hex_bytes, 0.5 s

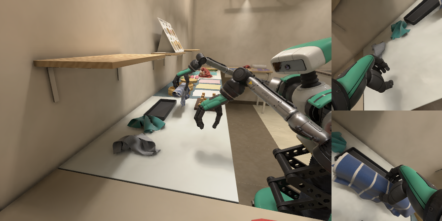R 97 254 1176, -8 100 2, -96 -8 25, 45, tips 15 15 125, 21 75 125, 4 75 125, -12 75 122, -28 71 110. L 169 293 668, 0 100 0, 97 0 -26, 32, tips 15 -23 124, 21 -70 125, 4 -70 125, -13 -70 121, -28 -73 109. Base. Camera 406, 0 33 94, 100 0 0

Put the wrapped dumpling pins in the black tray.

800800800800800800AED800800800800800800800800800800800800800800800800800800800800800AAA8008008008008008008008008008008008008008008008AD82A7FF
